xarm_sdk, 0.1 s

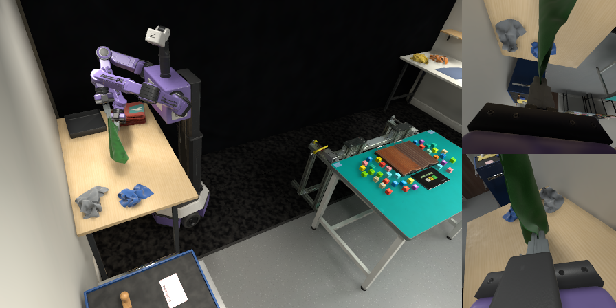R 413 15 1005, 45 77 -45, 86 -50 0, 2. L 459 142 1217, 6 54 -84, -99 12 0, 2. Base. Camera 761 1651 2219, -47 -60 -65, -83 56 8
right.set_servo_cartesian([412.6, 15.3, 1005.0, 179.5, -63.1, 60.2])
right.set_gripper_position(17)
left.set_servo_cartesian([458.6, 142.2, 1216.6, 179.9, 33.1, -96.8])
left.set_gripper_position(17)
base.move(0.0, 0.0, 0.0)

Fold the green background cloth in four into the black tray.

right.set_servo_cartesian([427.2, -17.5, 1021.5, 179.8, -54.1, 64.0])
right.set_gripper_position(0)
left.set_servo_cartesian([472.1, 141.1, 1207.7, 180.2, 31.3, -96.6])
left.set_gripper_position(0)
